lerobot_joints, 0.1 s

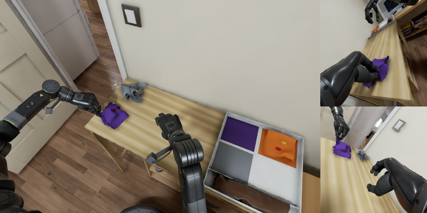R joints 31 -1 -26 113 -152 81 172, 469 54 993, 25 28 -93, 61 70 38, 33, tips 15 23 124, 24 71 125, 6 71 125, -10 40 66, -22 40 59. L joints 29 67 -28 74 -54 73 97, 445 415 903, 13 -30 -94, -37 87 -33, 0, tips 13 -40 125, 24 -49 125, 6 -48 125, -10 -43 56, -22 -42 51. Torso joints 313. Base. Camera 182 -123 1613, 50 31 -81, 47 -88 -5
{"right_j1.pos": 31.3, "right_j2.pos": -0.7, "right_j3.pos": -25.9, "right_j4.pos": 113.4, "right_j5.pos": -151.5, "right_j6.pos": 80.7, "right_j7.pos": 172.3, "right_grip.pos": 35, "right_thumb_x.pos": 14.8, "right_thumb_y.pos": 22.7, "right_thumb_z.pos": 124.0, "right_index_x.pos": 23.9, "right_index_y.pos": 71.0, "right_index_z.pos": 124.9, "right_middle_x.pos": 6.3, "right_middle_y.pos": 70.8, "right_middle_z.pos": 125.0, "right_ring_x.pos": -9.9, "right_ring_y.pos": 40.0, "right_ring_z.pos": 65.8, "right_little_x.pos": -21.8, "right_little_y.pos": 39.5, "right_little_z.pos": 58.9, "left_j1.pos": 29.2, "left_j2.pos": 67.3, "left_j3.pos": -27.5, "left_j4.pos": 73.5, "left_j5.pos": -54.1, "left_j6.pos": 73.2, "left_j7.pos": 97.0, "left_grip.pos": 0, "left_thumb_x.pos": 12.8, "left_thumb_y.pos": -39.8, "left_thumb_z.pos": 124.7, "left_index_x.pos": 24.0, "left_index_y.pos": -49.0, "left_index_z.pos": 125.3, "left_middle_x.pos": 5.8, "left_middle_y.pos": -47.7, "left_middle_z.pos": 124.7, "left_ring_x.pos": -10.1, "left_ring_y.pos": -43.0, "left_ring_z.pos": 55.9, "left_little_x.pos": -21.7, "left_little_y.pos": -41.7, "left_little_z.pos": 50.9, "t1.pos": 312.5, "forward.pos": 0.0, "left.pos": 0.0, "turn_left.pos": 0.0}

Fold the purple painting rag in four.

{"right_j1.pos": 31.3, "right_j2.pos": -0.7, "right_j3.pos": -25.9, "right_j4.pos": 113.4, "right_j5.pos": -151.6, "right_j6.pos": 80.7, "right_j7.pos": 172.3, "right_grip.pos": 35, "right_thumb_x.pos": 14.9, "right_thumb_y.pos": 22.5, "right_thumb_z.pos": 124.1, "right_index_x.pos": 23.9, "right_index_y.pos": 71.0, "right_index_z.pos": 124.9, "right_middle_x.pos": 6.3, "right_middle_y.pos": 70.8, "right_middle_z.pos": 125.0, "right_ring_x.pos": -9.9, "right_ring_y.pos": 40.0, "right_ring_z.pos": 65.8, "right_little_x.pos": -21.3, "right_little_y.pos": 39.6, "right_little_z.pos": 58.6, "left_j1.pos": 26.9, "left_j2.pos": 71.4, "left_j3.pos": -26.4, "left_j4.pos": 81.7, "left_j5.pos": -53.3, "left_j6.pos": 66.3, "left_j7.pos": 104.2, "left_grip.pos": 0, "left_thumb_x.pos": 15.9, "left_thumb_y.pos": -54.2, "left_thumb_z.pos": 119.6, "left_index_x.pos": 21.6, "left_index_y.pos": -41.9, "left_index_z.pos": 122.6, "left_middle_x.pos": 5.6, "left_middle_y.pos": -43.8, "left_middle_z.pos": 122.6, "left_ring_x.pos": -10.1, "left_ring_y.pos": -42.8, "left_ring_z.pos": 55.7, "left_little_x.pos": -21.0, "left_little_y.pos": -40.9, "left_little_z.pos": 51.6, "t1.pos": 312.5, "forward.pos": 0.0, "left.pos": 0.0, "turn_left.pos": 0.0}
